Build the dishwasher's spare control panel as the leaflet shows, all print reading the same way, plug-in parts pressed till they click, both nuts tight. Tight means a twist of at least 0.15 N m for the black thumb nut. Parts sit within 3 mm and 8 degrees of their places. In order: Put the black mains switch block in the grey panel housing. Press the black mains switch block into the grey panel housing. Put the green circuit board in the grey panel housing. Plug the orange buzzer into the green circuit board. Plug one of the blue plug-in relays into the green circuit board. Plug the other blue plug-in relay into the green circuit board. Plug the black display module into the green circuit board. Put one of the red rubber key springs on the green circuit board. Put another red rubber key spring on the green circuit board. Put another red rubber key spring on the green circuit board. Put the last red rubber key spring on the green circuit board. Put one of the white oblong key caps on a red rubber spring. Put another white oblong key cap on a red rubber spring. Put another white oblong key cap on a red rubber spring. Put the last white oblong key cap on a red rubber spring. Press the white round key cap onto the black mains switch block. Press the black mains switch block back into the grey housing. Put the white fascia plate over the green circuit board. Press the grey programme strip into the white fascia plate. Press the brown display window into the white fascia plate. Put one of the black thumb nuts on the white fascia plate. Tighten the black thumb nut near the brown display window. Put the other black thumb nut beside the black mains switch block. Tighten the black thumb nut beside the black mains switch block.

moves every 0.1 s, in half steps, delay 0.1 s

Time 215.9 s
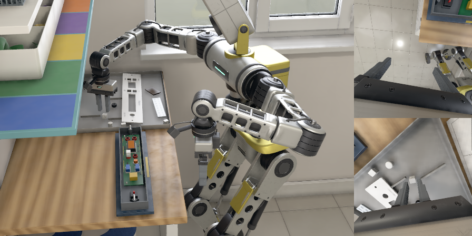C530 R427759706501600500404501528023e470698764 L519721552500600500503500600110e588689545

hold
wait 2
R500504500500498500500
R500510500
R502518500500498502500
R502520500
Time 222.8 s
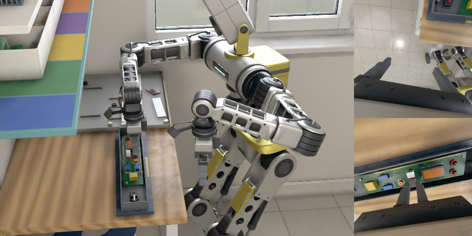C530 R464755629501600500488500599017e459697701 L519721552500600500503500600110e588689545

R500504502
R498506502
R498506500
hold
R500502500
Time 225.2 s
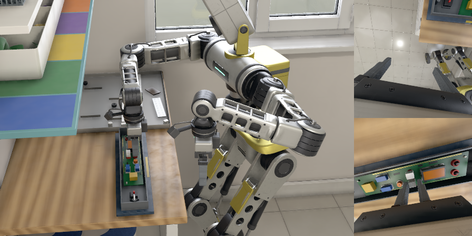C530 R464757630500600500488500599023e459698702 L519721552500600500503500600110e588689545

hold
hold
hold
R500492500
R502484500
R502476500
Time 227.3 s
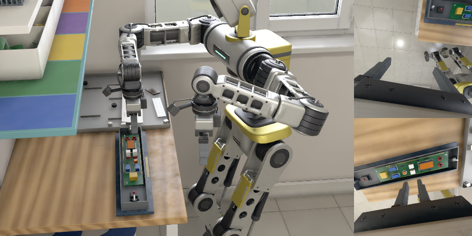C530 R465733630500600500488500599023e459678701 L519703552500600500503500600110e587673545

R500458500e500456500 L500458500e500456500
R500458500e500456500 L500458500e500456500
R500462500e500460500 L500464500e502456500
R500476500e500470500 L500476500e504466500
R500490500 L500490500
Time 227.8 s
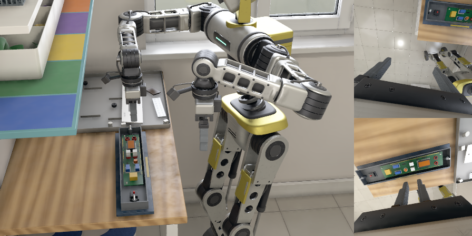C530 R465722630500600500488500599023e459667701 L519692552500600500503500600110e587661545

hold
hold
hold
hold
R503508512500498500500
R508520527500496500500
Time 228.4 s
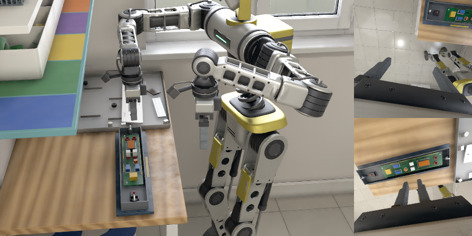C530 R465722630500600500488500599023e459665701 L519691552500600500503500600110e588659545

R514536547500494500500
R516544562500492500503
R520548566500490500500
R522548564500490500495
R520544566500490500500
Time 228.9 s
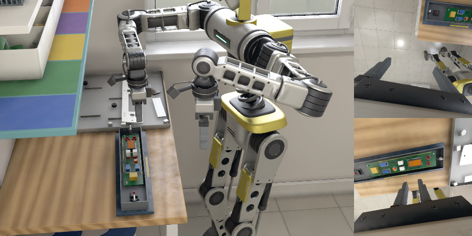C530 R468731642500600500482500598026e457670713 L519691552500600500503500600110e588659545

R520538570500490500500
R524532572500490498500e502504562
R528524573502490498500e507504561
R526520571502488500500e509506561
R524522570500488500500e512504563
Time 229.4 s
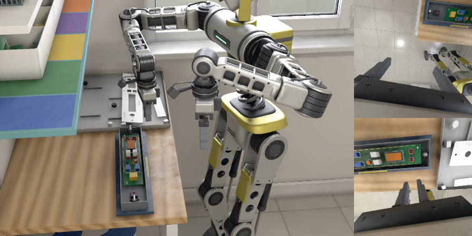C530 R475741661500600500473500596021e458673731 L519691552500600500503500600110e588659545

R525524575500488500500
R525520577500488500503
R525522579502488500500
R525524575502490500496
R532534567500492498500
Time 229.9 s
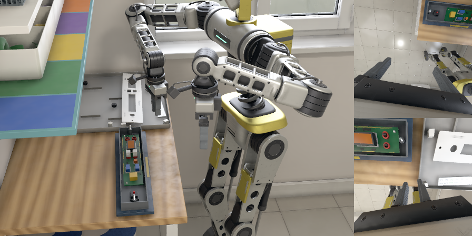C530 R482747682500600500462500592024e463675749 L519691552500600500503500600110e588659545

R533542557
R525544534
R511538513
R504522502
hold
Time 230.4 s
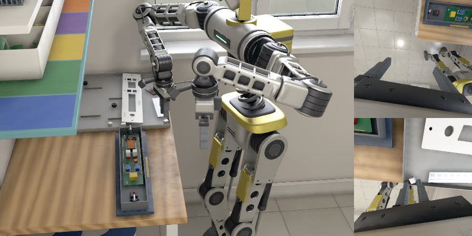C530 R488758694501600500458501591020e469680760 L519691552500600500503500600110e588659545

hold
hold
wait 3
R498504498
R499508494
R499512494500502502500
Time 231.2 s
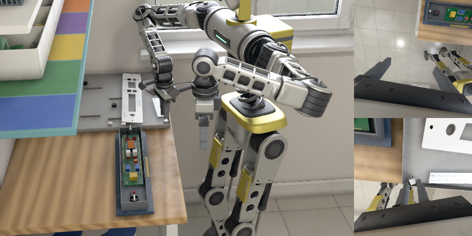C530 R488759694501600500458500591020e469680759 L519691552500600500503500600110e588659545

R498516496500506502500
R498520498e497506490
R500520496500504500500e495504489
R500514496500504500500
R500510500
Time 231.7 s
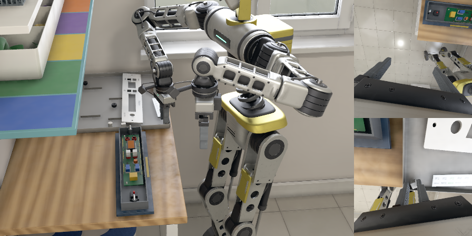C530 R488763692500600500462500592020e468682756 L519691552500600500503500600110e588659545

R498506500
hold
hold
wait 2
R500500500500500500480
hold
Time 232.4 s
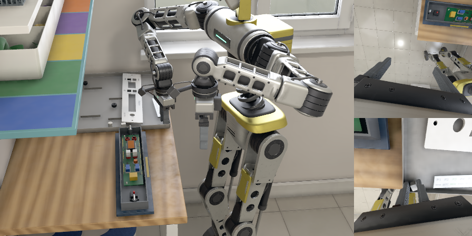C530 R488764692500600500462500593020e468683756 L519691552500600500503500600110e588659545

hold
hold
hold
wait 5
R500482500
R496462498
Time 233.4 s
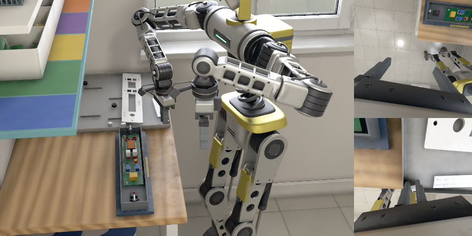C530 R488764692500600500462500593014e468682757 L519691552500600500503500600110e588659545

R487446487500492500500
R478440478500482498500
R471440469500474498500
R467448465500470500500
R469468465500468500500
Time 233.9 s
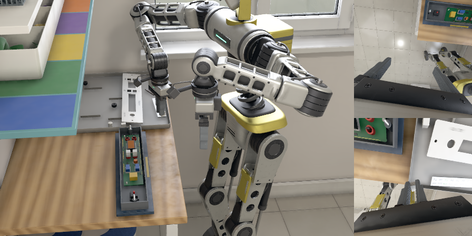C530 R484751688501600500452501588014e466676755 L519691552500600500503500600110e588659545

R471488467500466500500
R474498472500466500500e485486468
R474498472500468502500e487488471
R473500469500468502500
R472502471500468500500
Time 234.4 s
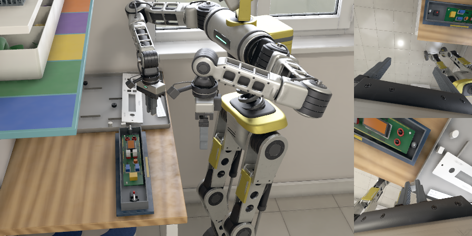C530 R476746679500600500427500568014e462672747 L519691552500600500503500600110e588659545

R474502472500468500500
R475498470500468500500
R475498470500468500500
R476498472498468500500
R476498472498466502500
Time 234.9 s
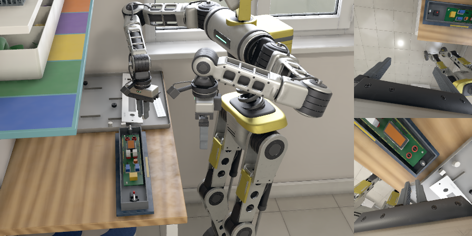C530 R468746670501600500409501540014e459671739 L519691552500600500503500600110e588659545

R477498470500466502500
R477498468500468500500
R475498468500468500500
R473498467500468500500e495492467
R473500467500468500500
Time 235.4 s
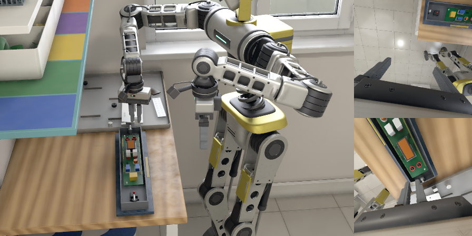C530 R461746662500600500400500510014e457670730 L519691552500600500503500600110e588659545

R469512463500470502500
R469526463500474500500
R480534474500484500500
R495536489
R500524500
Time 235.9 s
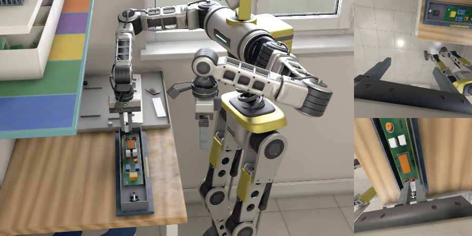C530 R455751654501600501401501488014e457674722 L519691552501600500503500600110e588658545

R500508502
hold
hold
R500500500
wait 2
R500502502
R500506504
R502508504
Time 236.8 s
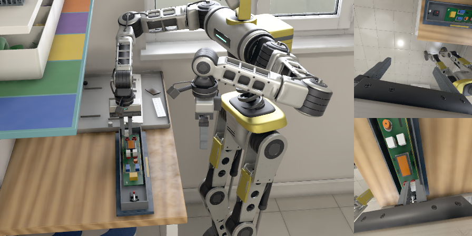C530 R455754654500600500401500488014e457675722 L519691552500600500503500600110e588658545

R502508502
hold
hold
R500500498
hold
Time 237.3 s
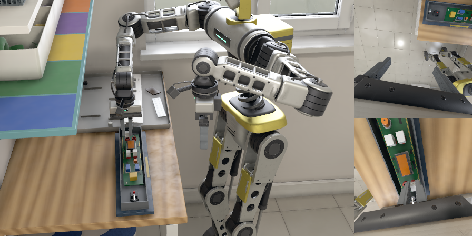C530 R455755654500600500401500488014e457676722 L519691552500600500503500600110e588658545

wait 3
R500502500
R500504500
R500504500
R500504500
R500504502
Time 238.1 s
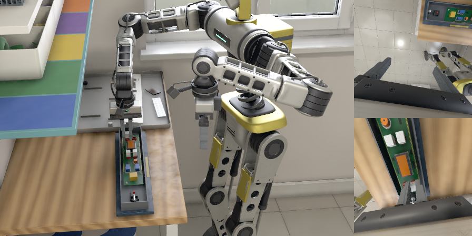C530 R455756654500600500401500488014e457676722 L519691552500600500503500600110e588658545

R502506502
R502506500
R500506500
R500506500
R500506500
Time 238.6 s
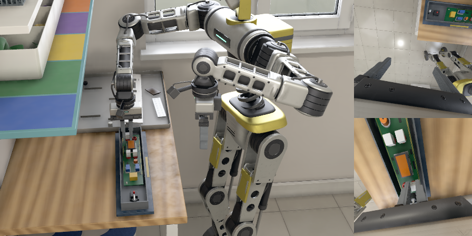C530 R455757655500600500401500488014e457677722 L519691552500600500503500600110e588658545

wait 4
R500506500
R500508502
hold
hold
hold
R500504500
R500500500
hold
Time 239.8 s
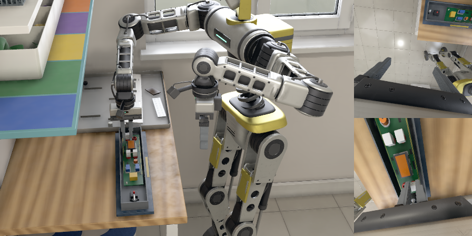C530 R455757655500600500401500488014e457677722 L519691552500600500503500600110e588658545

hold
hold
R500500500498500500515
R500500500498500500506
R500500500500500500500
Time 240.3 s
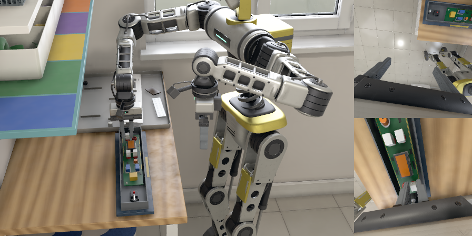C530 R455757655500600499401500488026e457677722 L519691552500600500503500600110e588658545

hold
hold
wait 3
R500482500
R497466506500500500505e495476506
R493460530
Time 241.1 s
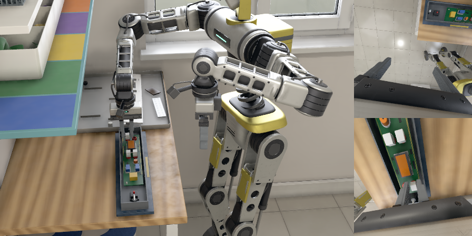C530 R455756655500600500401500488020e457676723 L519691552500600500503500600110e588658545

R489464555500498500500
R483478575500496500500
R480494583500494498500
R482498585502494498500
R484500583502494500503e522488572
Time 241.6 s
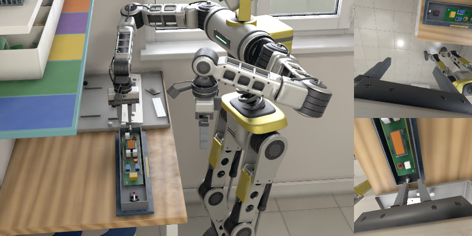C530 R452748670500600499401500486025e459671738 L519691552500600500503500600110e587659545

R485520577e522496562
R486542565500498500496
R490548539
R495540514
R500524502
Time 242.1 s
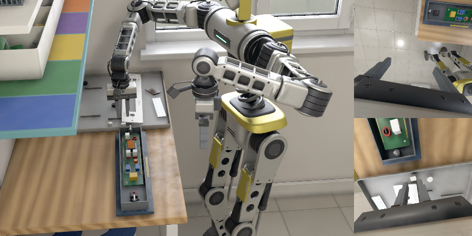C530 R448756688500600500402500483024e464673752 L519691552500600500503500600110e588659545

hold
hold
hold
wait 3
R500504500
R500508500500498500500
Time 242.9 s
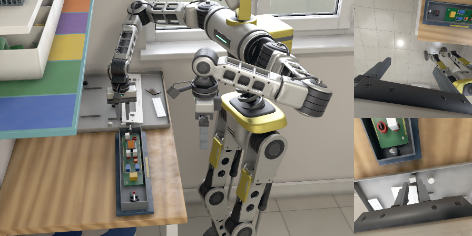C530 R448758688500600500402500483024e464673752 L519691552500600500503500600110e588659545

R500514500
R502518500500496500500
R502520498
R500518496500496500500
R500516498
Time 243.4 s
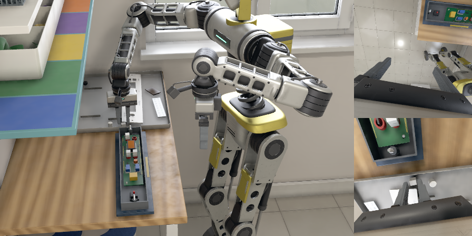C530 R448763688500600500402500480024e464675751 L519691552500600500503500600110e588659545

R500510500
R498506500
R498502500
R500500500
R500500500500500500476
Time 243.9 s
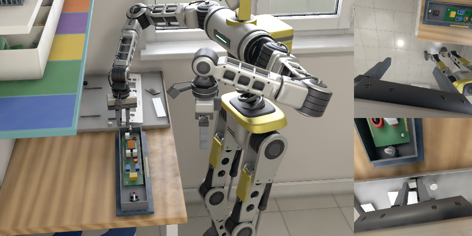C530 R448765688500600500402500479024e463676750 L519691552500600500503500600110e588659545

hold
R500500500
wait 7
R500482500
R500462500
R502450498500506500500
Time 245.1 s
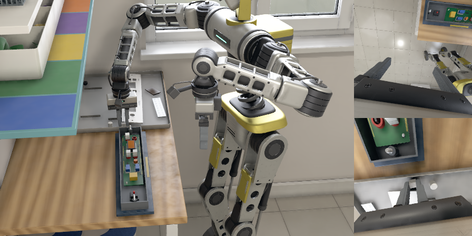C530 R448763688500600500402500479017e463676750 L519691552500600500503500600110e588659545

R505450494500514500500e499474506
R507458491500524500500
R509468489500530498500
R507472487500532500500
R509474487500532500500
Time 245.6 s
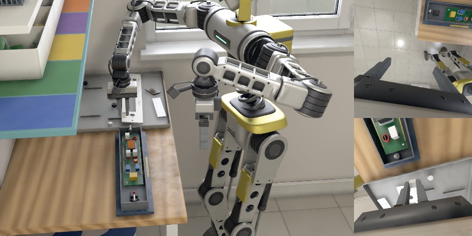C530 R449751686500600500400500495017e464670752 L519691552500600500503500600110e588659545

R509478485500532500500
R508482483500534500500
R508490479500534500500
R506496478500532500500
R506498478500532498500
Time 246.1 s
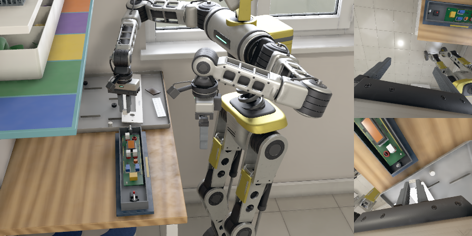C530 R452746681500600500404500529017e462670749 L519691552500600500503500600110e588659545

R508498479500532500500
R508500479500532500500e493496483
R508500481500532500500
R508500479500532500500
R508500479500532500500
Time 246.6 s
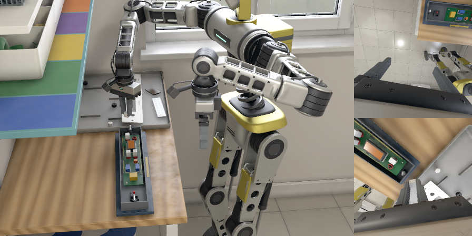C530 R454746675500600500418500557017e460670743 L519691552500600500503500600110e588658545

R508498477500532500500
R508498479500534500500
R508500479500534500500
R506500478500532500500
R508498477500532500500
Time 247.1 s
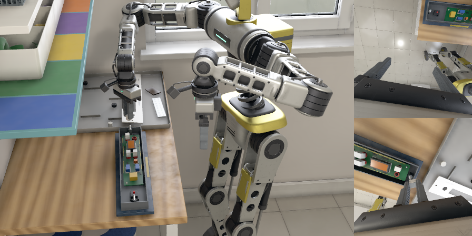C530 R456745670500600500437500578017e459671739 L519691552500600500503500600110e588658545

R510498479500532500500e496498482
R510500479500532500500e496498482
R510500479500532500500e496502482
R510500479500532500500e496502480
R510502477500532500500
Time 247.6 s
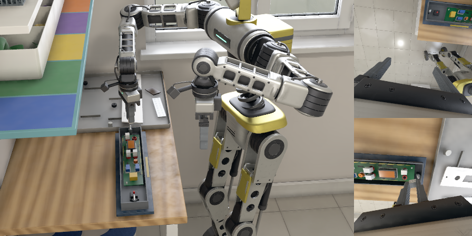C530 R459745663500600500466500594017e458672732 L519692552500600500503500600110e588659545

R509514471498530500500
R507530467500526500500
R504540478500516500500
R501540492
R500526500
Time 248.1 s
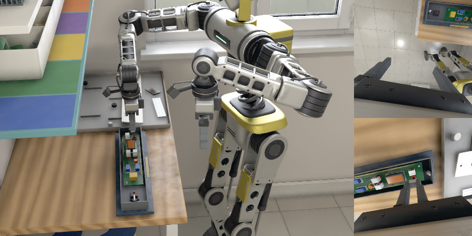C530 R460751657501600500488500599017e457675726 L519691552500600500503500600110e588659545

hold
hold
hold
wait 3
R500502502
R502504502
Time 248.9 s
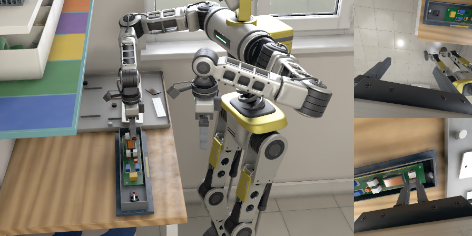C530 R460754657500600500488500599017e458677726 L519691552500600500503500600110e588659545

R504506502
R504506502
R504504502
hold
hold
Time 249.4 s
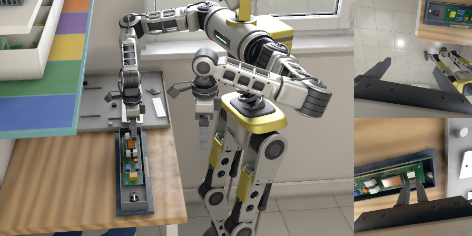C530 R461755657500600500488500599017e458678726 L519691552500600500503500600110e588659545

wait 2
R498500500
hold
R498502502
hold
R500504502
R502504500
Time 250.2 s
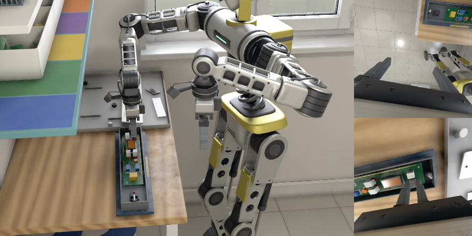C530 R461756658500600500488500599017e458678726 L519691552500600500503500600110e588659545

R500504500
R500504500
R500506500
R500506500
hold
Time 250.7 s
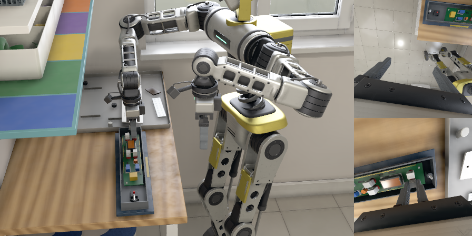C530 R461757658500600500488500599017e458679726 L519691552500600500503500600110e588659545

hold
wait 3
R502504500
R502508500
R500508500
R500512500
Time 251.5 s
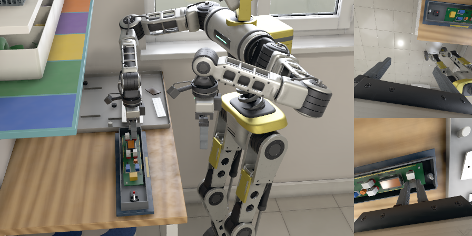C530 R461757658500600500488500599017e458679726 L520691552500600500503500600110e588659545

hold
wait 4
R502508500
R502502500
hold
hold
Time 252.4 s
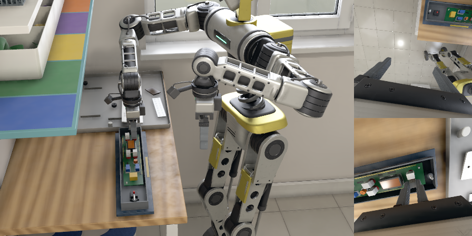C530 R461757658500600500488500599017e458679726 L519691552500600500503500600110e588659545

R500502500500500500514
R500502500500500500506
hold
hold
hold
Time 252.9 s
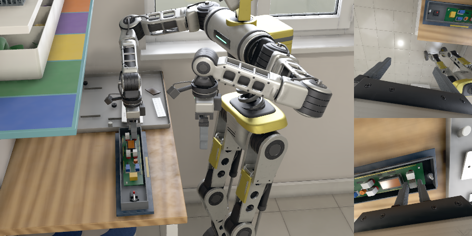C530 R461757658500600500488500599023e458679726 L519691552500600500503500600110e588659545

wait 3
R500482500
R498462502
R491454509499490506500
R482458518497478510500e498464526
R477470528495472512500e503472538
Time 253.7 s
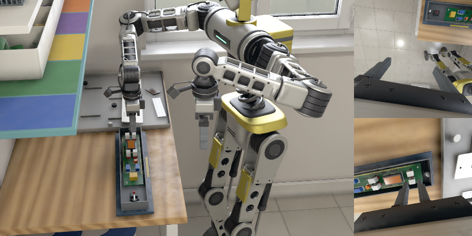C530 R459749660496600499480501598023e457674730 L519691552500600500503500600110e588659545

R475482534495470514500e506480549
R475494534493470513500
R475502532491470511505
R473504532491470511500
R471506533491468513496
